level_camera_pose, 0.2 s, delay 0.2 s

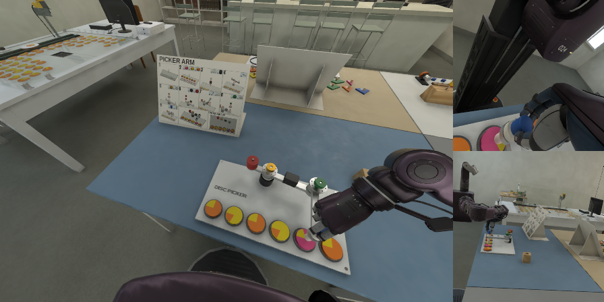R 222 382 79, -1 100 -3, -92 -2 -39, 17, tips 12 23 104, 20 53 105, 5 52 105, -8 36 47, -18 35 43. Base. Camera 512, 0 77 63, 100 0 0
R555596270499600497408498461017t500500500i500500500m500500500r500500500l500500500 B500500500

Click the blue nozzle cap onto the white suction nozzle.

R555597270499600498408498461002t501514496i499492497m500493497r500499500
